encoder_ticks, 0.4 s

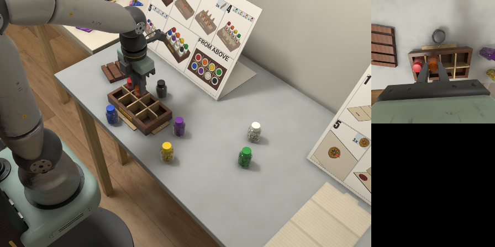R joints 20 -3 23 127 2 56 2, 375 23 871, 0 0 -100, 0 -100 0, 23. Torso joints 335. Base. Camera -57 -635 1624, 44 47 -76, 73 -68 1
2272,2011,2307,3498,2067,2680,2071,23,335,0,0,2048

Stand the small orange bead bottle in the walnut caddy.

2271,2012,2307,3499,2066,2678,2071,38,335,0,0,2048
